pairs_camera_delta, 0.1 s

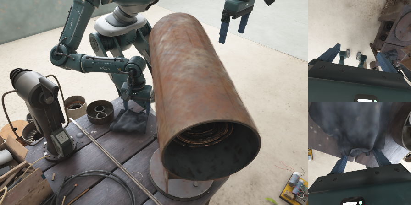R -68 33 959, -2 76 65, -99 -13 12, 77. L 271 -237 820, -2 76 66, -73 44 -53, 110. Camera 668, 2 -76 -66

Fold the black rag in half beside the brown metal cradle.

R: position x=+3 y=+2 z=+1 rotation rx=-0.1 ry=-0.3 rz=-0.2 grip=+5 | L: position x=+0 y=+0 z=+0
